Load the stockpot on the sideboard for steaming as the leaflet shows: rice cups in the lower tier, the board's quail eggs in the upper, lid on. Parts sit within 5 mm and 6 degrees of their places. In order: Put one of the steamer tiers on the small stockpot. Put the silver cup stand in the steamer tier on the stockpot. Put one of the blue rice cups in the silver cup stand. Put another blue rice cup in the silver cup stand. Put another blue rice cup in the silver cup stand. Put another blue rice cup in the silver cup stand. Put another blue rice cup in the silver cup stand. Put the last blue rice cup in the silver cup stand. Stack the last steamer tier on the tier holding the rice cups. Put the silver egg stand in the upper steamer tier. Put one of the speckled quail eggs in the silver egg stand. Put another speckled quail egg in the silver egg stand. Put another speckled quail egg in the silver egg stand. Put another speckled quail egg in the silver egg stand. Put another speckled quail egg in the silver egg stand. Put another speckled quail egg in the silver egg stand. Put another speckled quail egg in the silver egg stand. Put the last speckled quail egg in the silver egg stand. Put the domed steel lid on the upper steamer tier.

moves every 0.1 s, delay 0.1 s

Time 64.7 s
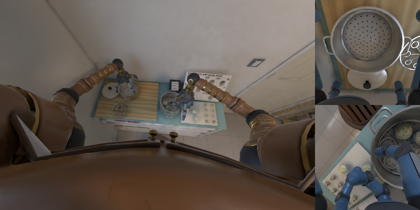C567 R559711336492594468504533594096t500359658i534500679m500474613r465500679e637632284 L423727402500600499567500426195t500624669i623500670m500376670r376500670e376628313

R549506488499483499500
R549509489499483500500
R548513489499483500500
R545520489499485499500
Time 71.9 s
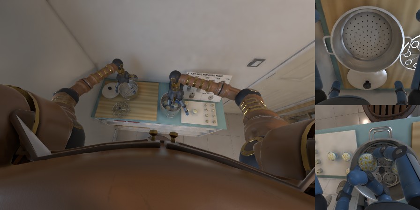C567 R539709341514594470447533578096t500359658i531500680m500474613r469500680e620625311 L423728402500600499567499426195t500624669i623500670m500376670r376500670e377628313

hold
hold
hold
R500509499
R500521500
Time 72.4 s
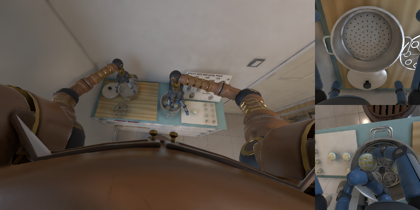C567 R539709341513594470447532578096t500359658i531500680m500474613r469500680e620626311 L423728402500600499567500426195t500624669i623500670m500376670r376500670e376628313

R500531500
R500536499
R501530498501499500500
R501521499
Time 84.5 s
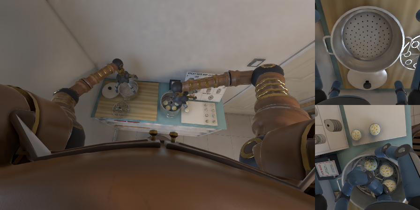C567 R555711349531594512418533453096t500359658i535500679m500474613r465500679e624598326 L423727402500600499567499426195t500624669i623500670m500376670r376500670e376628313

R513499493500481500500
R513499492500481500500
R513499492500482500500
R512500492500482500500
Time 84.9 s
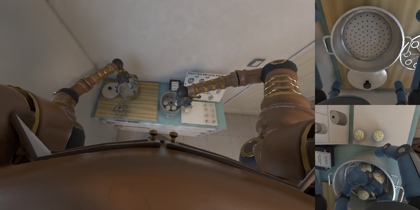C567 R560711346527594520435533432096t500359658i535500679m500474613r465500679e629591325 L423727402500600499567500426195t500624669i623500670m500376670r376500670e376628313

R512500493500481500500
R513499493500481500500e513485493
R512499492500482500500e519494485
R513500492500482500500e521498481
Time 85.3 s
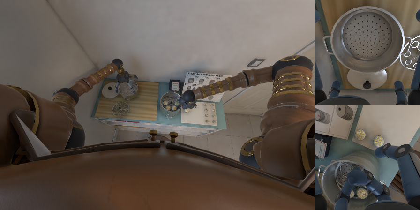C567 R565711344520594527458533416096t500359658i535500679m500474613r465500679e634584323 L423728402500600499567499426195t500624669i623500670m500376670r376500670e376628313

R513501492500482501500e525502474
R513501493501482501500e528506468
R512503493501481501500e527509465
R512506493501481500500e525510465
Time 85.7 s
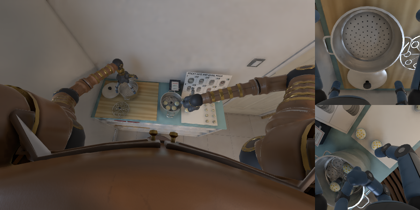C567 R570712341510594532486533407096t500359658i535500679m500474613r465500679e648586308 L423727402500600499567500426195t500624669i623500670m500376670r376500670e376628313

R512510493501482500500e521510467
R512517492500482501500e516508472
R512524493500482501500e514511472
R511535494501485500500e509528468
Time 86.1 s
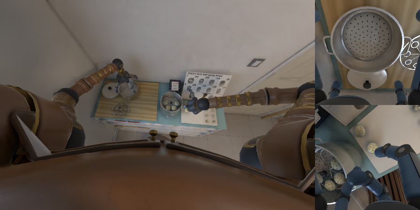C567 R575719339501594534513533407096t500359658i535500679m500474613r465500679e655590295 L423727402500600499567500426195t500624669i623500670m500376670r376500670e376628313

R508544496501488501500e503539468
R504540496500493501500e499538472
R501528498e496528483
R500514499e495514496
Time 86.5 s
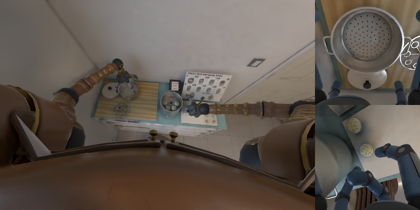C567 R577735338497594534524534409096t500359658i535500679m500474613r465500679e656603285 L423727402500600499567500426195t500624669i623500670m500376670r376500670e376628313

Re498504501
hold
hold
hold
R500500499
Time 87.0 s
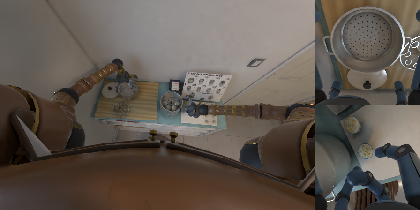C567 R577737338497594534523534409096t500359658i535500679m500474613r465500679e655606283 L423727402500600499567500426195t500624669i623500670m500376670r376500670e376628313

hold
R499500499
hold
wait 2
R499508503
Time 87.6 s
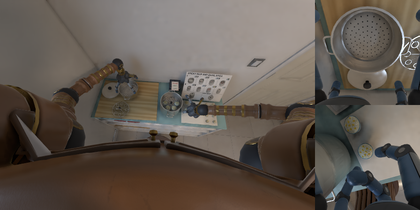C567 R577737338497594534523534409096t500359658i535500679m500474613r465500679e655606283 L423727402500600499567500426195t500624669i623500670m500376670r376500670e376628313

R497518507
R496524510
R497525510
R498520508
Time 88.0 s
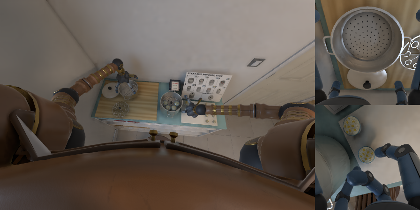C567 R576745342497594534523534409096t500359658i535500679m500474613r465500679e650612287 L423727402500600499567500426195t500624669i623500670m500376670r376500670e376628313

R499513505
R499506502
hold
hold
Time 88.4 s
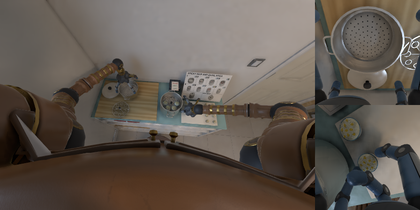C567 R575750344497594534523534409096t500359658i535500679m500474613r465500679e648615287 L423727402500600499567500426195t500624669i623500670m500376670r376500670e376628313

hold
Ri495500500r505500500
hold
hold
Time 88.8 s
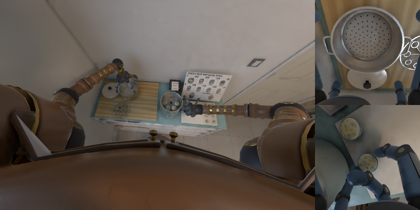C567 R575750344497594534523534409096t500359658i532500679m500474613r468500679e648615287 L423727402500600499567500426195t500624669i623500670m500376670r376500670e376628313

Rr503500500
Ri496499499r505500499
Ri494499499r507500498
Ri493498498r508500497
Ri492499497r509500496
Ri491499496r510500496
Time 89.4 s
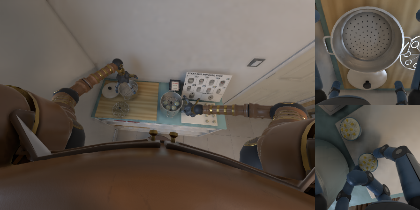C567 R575750344497594534523534409096t500359658i531500680m500474613r469500680e649615287 L423727402500600499567500426195t500624669i623500670m500376670r376500670e376628313

Ri490500495r510500495
hold
hold
hold
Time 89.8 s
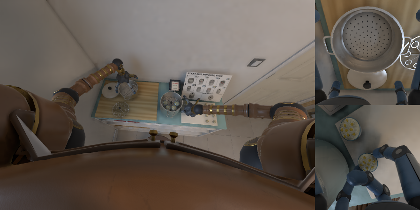C567 R575750344497594534523534409096t500359658i530499679m500474613r470500679e648615287 L423727402500600499567500426195t500624669i623500670m500376670r376500670e376628313

hold
R500498499
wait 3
R500497499
R500492499
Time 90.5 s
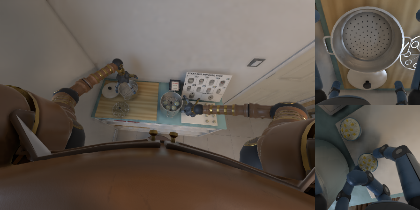C567 R575750344497594534523534409096t500359658i530499679m500474613r470500679e649614287 L423727402500600499567500426195t500624669i623500670m500376670r376500670e376628313

R500483499
R500474498e507485501
R501462499e511477501
R500453499
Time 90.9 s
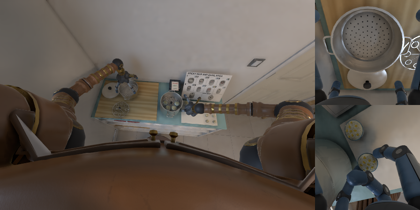C567 R576742344497594534523534409096t500359658i530499679m500474613r470500679e653608287 L423728402500600499567500426195t500624669i623500670m500376670r376500670e376628313

R499448500500501500500
R496447502500502500500
R490450505500505500500e504475510
R483454509499510500500e497487514
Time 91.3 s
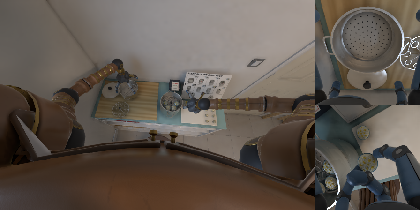C567 R574719345497594535521534409096t500359658i530499679m500474613r470500679e657594290 L423727402500600499567500426195t500624669i623500670m500376670r376500670e376628313

R476465514499514499500e487504521
R470478518499517499500
R466490519500518500500
R467497519500518499500
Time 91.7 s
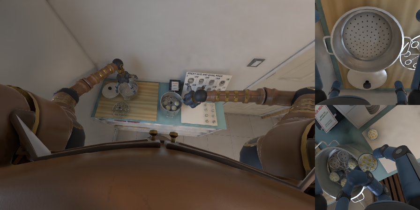C567 R564706352505594533500533406096t500359658i530499679m500474613r470500679e649600299 L423728402500600499567500426195t500624669i623500670m500376670r376500670e376628313

R468500519500518499500
R468501518500518500500
R468502518500517500500
R470503517500516500500
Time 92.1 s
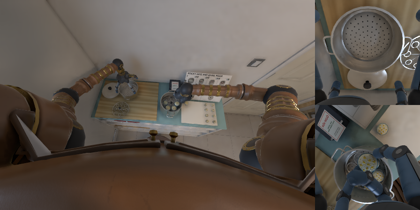C567 R550707360514595529474532409096t500359658i530499679m500474613r470500679e634613309 L423728402500600499567500426195t500624669i623500670m500376670r376500670e376628313

R477505513501513500500
R485506507501509500500
R493504503
hold
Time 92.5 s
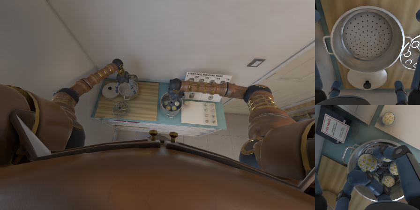C567 R542709364519595526459532414096t500359658i530499679m500474613r470500679e625619313 L423728402500600499567499426195t500624669i623500670m500376670r376500670e377628313

hold
R502499498
hold
hold
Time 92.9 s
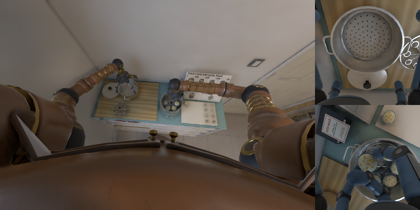C567 R541709365519595527459532415096t500359658i530499679m500474613r470500679e624619313 L423728402500600499567500426195t500624669i623500670m500376670r376500670e376628313

hold
R501499499
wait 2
R501509499
R500521500
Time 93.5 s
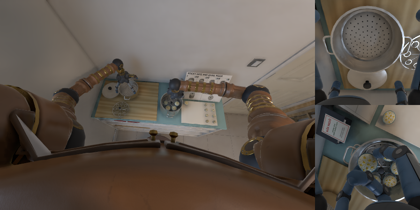C567 R541711365519595527459532415096t500359658i530499679m500474613r470500679e624620313 L423728402500600499567500426195t500624669i623500670m500376670r376500670e376628313

R500531500
R500536499
R500531498
R500520498
